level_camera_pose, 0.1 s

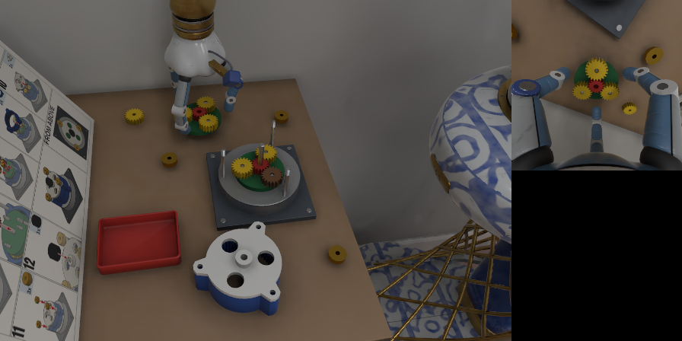R -71 519 592, 0 100 0, -98 0 -18, 86, tips 0 -51 147, 44 26 147, -44 25 147. Base. Camera 565, 4 75 66, 100 -5 0
R482630398500600500402500482086t500500500i500500500m500500500 B500500500

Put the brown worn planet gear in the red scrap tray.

R483619397500600500402500482082t500503500i498499500m502499500
